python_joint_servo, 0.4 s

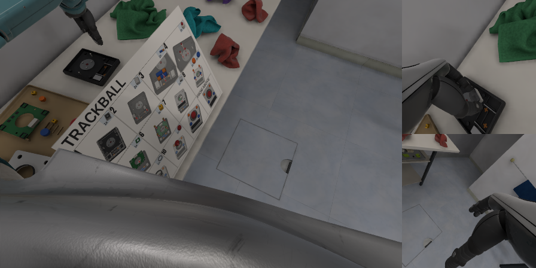R joints -7 53 27 130 54 -84 19, 391 -410 189, 0 0 -100, 100 0 0, 96, tips 15 -12 123, 21 106 124, 4 106 125. L joints 65 55 -59 71 45 -80 76, 559 500 112, -7 -14 -99, -47 -87 16, 14, tips 16 -26 125, 15 -66 125, 6 -45 63. Torso joints 329. Base. Head 15 66. Camera 118 16 562, 39 11 -91, 26 -97 0
right.servo_j([-0.118, 0.933, 0.463, 2.274, 0.940, -1.472, 0.324])
right.gripper.move(0.096)
right.move_thumb(0.015, -0.012, 0.123)
right.move_index(0.021, 0.106, 0.124)
right.move_middle(0.004, 0.106, 0.125)
left.servo_j([1.129, 0.953, -1.031, 1.231, 0.784, -1.401, 1.329])
left.gripper.move(0.014)
left.move_thumb(0.016, -0.026, 0.125)
left.move_index(0.015, -0.066, 0.125)
left.move_middle(0.006, -0.045, 0.063)
torso.move(0.329)
base.move(0.000, 0.000, 0.000)
head.move(0.263, 1.151)

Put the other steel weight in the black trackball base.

right.servo_j([-0.119, 0.933, 0.464, 2.274, 0.941, -1.471, 0.323])
left.servo_j([1.104, 0.768, -0.997, 0.891, 0.768, -1.414, 1.547])
left.gripper.move(0.000)
left.move_thumb(0.017, -0.040, 0.121)
left.move_index(0.017, -0.053, 0.121)
